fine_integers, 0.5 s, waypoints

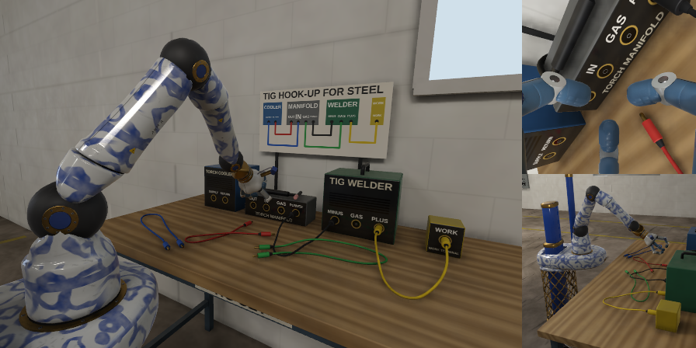R 672 -118 996, 82 -9 -56, -56 6 -83, 33, tips 0 -25 132, 22 12 133, -21 12 133. Base. Camera -220 -471 1216, 92 37 -15, 38 -93 2
67228,-11774,99615,-15566,17374,-9162,3347,0,-2469,13242,2156,1210,13257,-2148,1236,13279,0,0,0

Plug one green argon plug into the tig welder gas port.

64177,-13521,99072,-19913,15828,-8253,1330,0,-1336,12838,848,466,12561,-782,416,12588,8,30,1
